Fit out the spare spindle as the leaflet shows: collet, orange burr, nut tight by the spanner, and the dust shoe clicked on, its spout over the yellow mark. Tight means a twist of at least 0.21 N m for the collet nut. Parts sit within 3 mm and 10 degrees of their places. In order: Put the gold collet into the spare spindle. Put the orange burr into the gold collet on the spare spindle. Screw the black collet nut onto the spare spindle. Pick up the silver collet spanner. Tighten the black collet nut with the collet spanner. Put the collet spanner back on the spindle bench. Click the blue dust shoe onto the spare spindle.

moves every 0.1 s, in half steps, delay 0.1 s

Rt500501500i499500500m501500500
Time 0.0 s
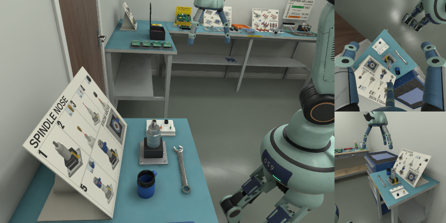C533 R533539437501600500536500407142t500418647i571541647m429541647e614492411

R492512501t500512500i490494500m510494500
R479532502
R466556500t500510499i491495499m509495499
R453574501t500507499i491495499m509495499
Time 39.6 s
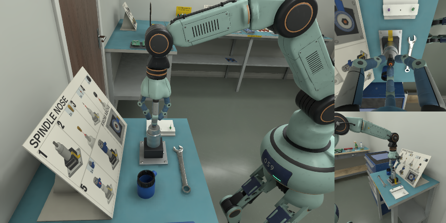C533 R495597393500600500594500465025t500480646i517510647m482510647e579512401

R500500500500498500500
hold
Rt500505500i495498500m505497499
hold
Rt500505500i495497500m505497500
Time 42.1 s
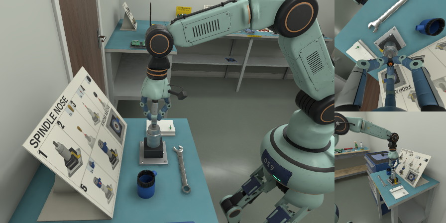C533 R496597393500600500409500460013t500486646i513507646m488508646e580512401

R500500500498604501500
R500500500500606500500
R499500498499606498500
R499500498499606498500
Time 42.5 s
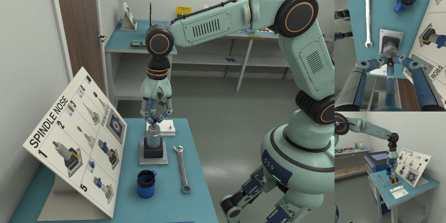C533 R496597393500600500407500538013t500486646i513507647m487508647e580512401

R500500500500606500500
R500500500500604500500
R500500500500606500500
R500500500499604498500
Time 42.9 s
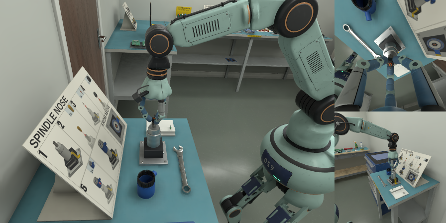C533 R495597393500600500463500593013t500486646i513508647m487508647e579512401

R500500500499606498500
R498500501500606500500
R500500500500606500500
R500500500500598500500
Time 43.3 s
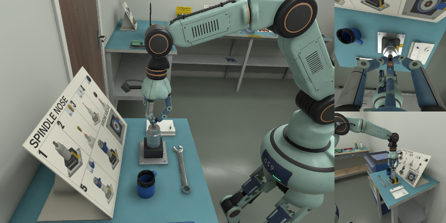C533 R495597393501600500542500591013t500486646i512508647m487508647e579513401

R500500500500560500500
hold
hold
R500500500500500500500
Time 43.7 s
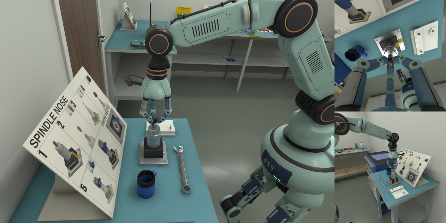C533 R495597393500600500572500570014t500485646i513508647m487508647e579512401

hold
Rt500503499i495498497m504497498
Rt500501499i498499499m501499499
Rt500499500i501501500m499501500
Rt500497500i503502500m497502500
Rt500495500i504503500m496503500
hold
Rt500498500i503502500
Rt500499500
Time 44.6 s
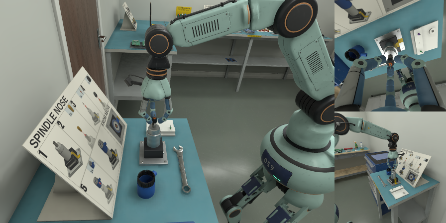C533 R495597393500600500572500570023t500480646i517510647m483510647e579513401

R500500500500492500500i501500500m499500500
R500500500500452500500
R500500500500408500500
R500500500500390500500
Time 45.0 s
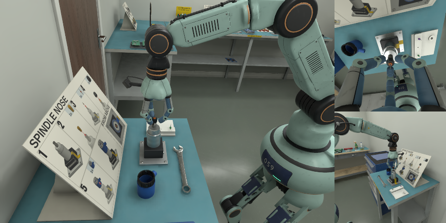C533 R495597393500600500552500585025t500480646i518511647m482510647e579513401

R500500500501386502500
R500500500501386502500
R500500500500386500500
R498500501500384500500
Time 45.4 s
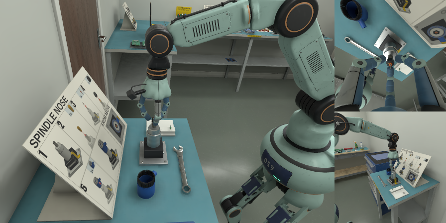C533 R495597393500600500469500595025t500480646i518510647m482510647e579512401

R498500501500384500500
R500500500500388500500
R500500500501386502500
R500500500501386502500
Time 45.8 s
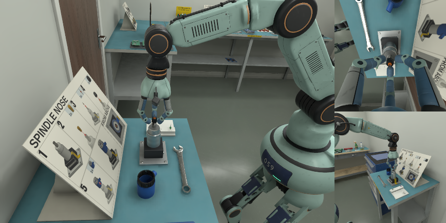C533 R495597393500600500407500536025t500480646i518510647m482510647e579513401

R500500500500386500500
R500500500500384500500
R500500500500384500500
R500500500501386502500
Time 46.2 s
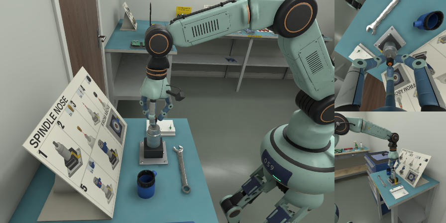C533 R495597393500600499413500451025t500480646i518510647m482510647e579513401

R500500500501388502500
R500500500501384502500
R500500500503386501500
R500500500503386501500
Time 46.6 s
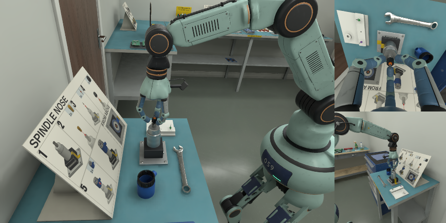C533 R495597393500600499481499402025t500480646i518510647m482510647e579512402

R500500500500384500500
R500500500500384500500
R500500500501386502500
R500500500501386502500
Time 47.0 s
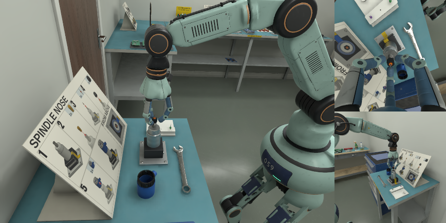C533 R495597393500600499563499423025t500480646i518510647m482510647e579513401

R500500500500394500500
R500500500500432500500
hold
hold
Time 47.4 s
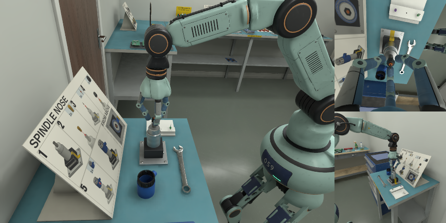C533 R495597393501600499597499474025t500480646i518510647m482510647e579513401

hold
Rt500504501i495497500m505497500
hold
Rt500505500i495497499m505497500
Rt500506500i494497500m505497500
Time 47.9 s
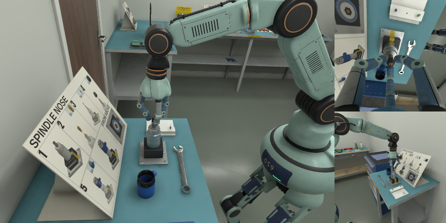C533 R495597393500600499597499474019t500482647i515509647m485509647e579513401

Rt500506500i499499500m503498500
Rt500501499i498499499m502499499
R500502500t500504497i493496496m507496496
Ri492495496
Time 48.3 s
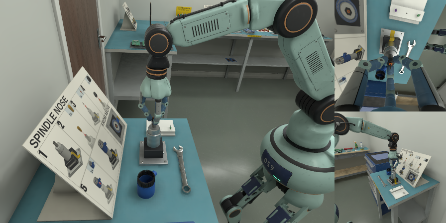C533 R495597393500600499597500474014t500486648i514508648m487508648e579513401

R500500500500524500500i493496496
R500500500500566500500
R501500502500596500500
R501500502500604500500i493497497
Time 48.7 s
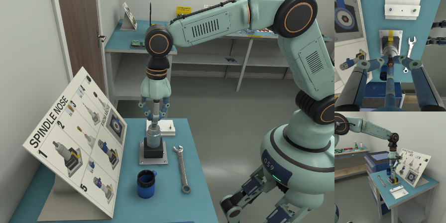C533 R495597393500600499592499460013t500486647i513507647m488507647e579512401

R500500500499606498500
R500500500499604498500
R501500502499606498500
R500500500500608500500
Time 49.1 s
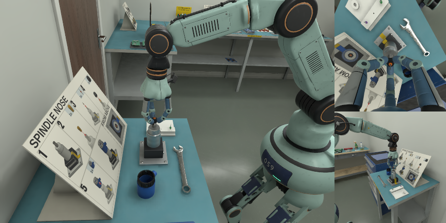C533 R495597393500600500527500404013t500486646i513507647m488507647e579512401

R500500500500604500500
R500500500499604498500
R500500500499606498500
R500500500500606500500
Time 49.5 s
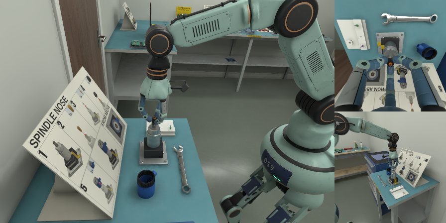C533 R495597393500600500448500414013t500486646i513507647m488507647e579512401

R502500499500606500500
R500500500497604499500
R500500500497606499500
R500500500500606500500
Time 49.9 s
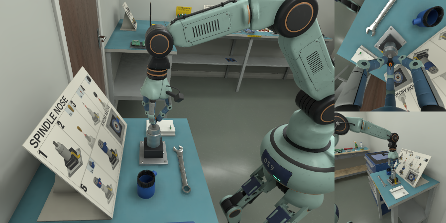C533 R495597393500600500402500478013t500486647i513507647m488507647e579512401

R500500500500604500500
R500500500499604498500
R500500500499606498500
R500500500500606500500
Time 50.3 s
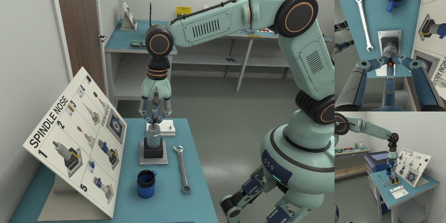C533 R496597393500600500416500555013t500486647i513507647m488507647e579512401

R499500498500606500500i492498497m505496497
R499500498500606500500
R500500500500606500500
R500500500500604500500
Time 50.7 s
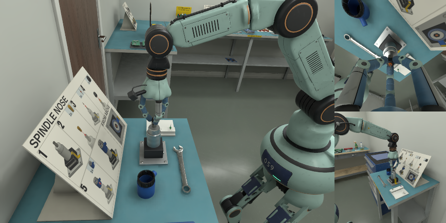C533 R495597393500600500483500599013t500486647i513507647m487507647e579513401

R500500500500604500500
R500500500497606499500
R500500500498582501500
R500500500500538500500
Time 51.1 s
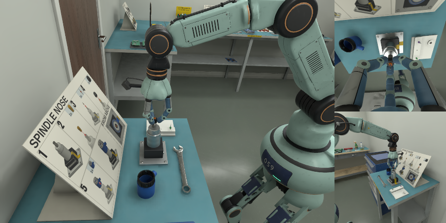C533 R495597393500600500559500580013t500486647i513508647m487507647e579512401

hold
hold
Rt500503499i495498498m505497498
Rt500501499i498499499m502499499
Rt500499500i501501500m499501500
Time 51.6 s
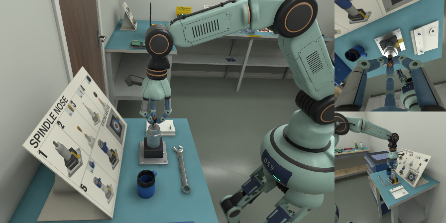C533 R495597393500600500572500569013t500486647i513508647m487507647e579512401

Rt500497500i503502500m497502500
Rt500495500i504503500m495503500
Rt500495500i505503500
Rt500497500i503501500
Rm499501500
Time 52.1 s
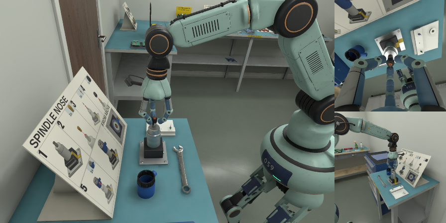C533 R495597393500600500572500570024t500480647i517510647m482510647e579512401

R500500500500492500500
R500500500500452500500
R500500500500408500500
R500500500501390502500
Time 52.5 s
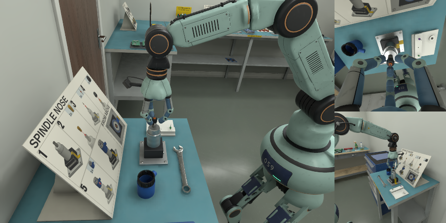C533 R495597393500600500552500586025t500480647i518510647m482510647e579512401

R500500500501386502500
R500500500501386502500
R498500501500384500500
R498500501500386500500
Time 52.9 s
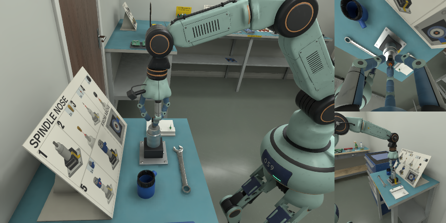C533 R495597393500600500468500595025t500480647i518510647m482510647e580512401

R500500500501384502500
R500500500501384502500
R500500500502386499500
R500500500502386499500
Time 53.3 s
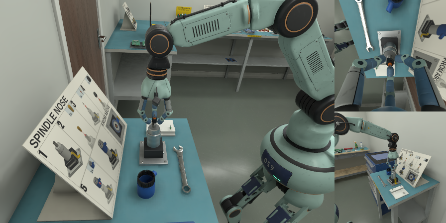C533 R495597393500600500407500536025t500480647i518510647m482510647e579512401

R500500500500384500500
R500500500501384502500
R501500502501386502500
R500500500500388500500
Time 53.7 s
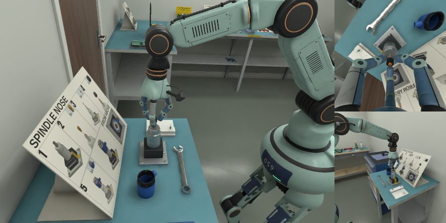C533 R495597393500600500413500451025t500480647i518510647m482510647e579512401

R500500500500384500500
R500500500500384500500
R500500500501386502500
R500500500501386502500
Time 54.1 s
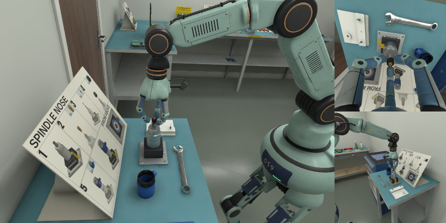C533 R495597393500600499482499402025t500480647i518510647m482510647e579513401

R500500500503386501500
R500500500503386501500
R500500500500386500500
R500500500500386500500
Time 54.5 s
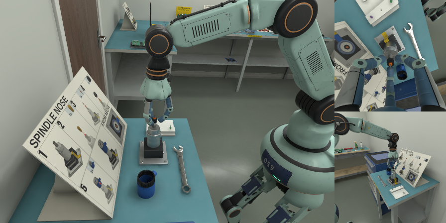C533 R495597393500600500565500424025t500480647i518510647m482510647e579513401

R500500500501394502500
R500500500501434502500
R500500500500478500500
hold
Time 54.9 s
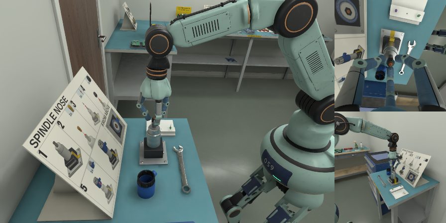C533 R495597393500600500597500476025t500480647i518510647m482510647e579512401

hold
Rt500505500i494497500m505497500
hold
Rt500505500m505497500
Rt500505500i494497499m505497499
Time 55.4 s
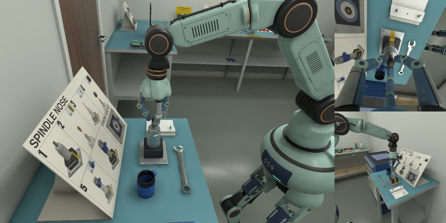C533 R495597393500600500597500475021t500482647i516509647m484509647e579513401

Rt500505500i498499499m501499499
Rt500501499i497498498m503499498
Rt500504497i492496496m507496496
Ri492495496
R500500500500524500500m507496497
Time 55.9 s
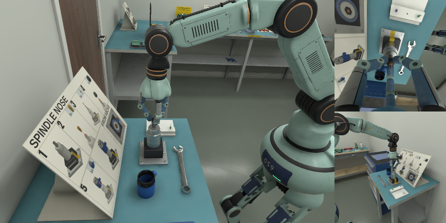C533 R495597393500600500597500475013t500486646i513507647m487508647e579513401

R500500500500566500500
R500500500500596500500
R500500500499606498500i492497496
R500500500499606498500
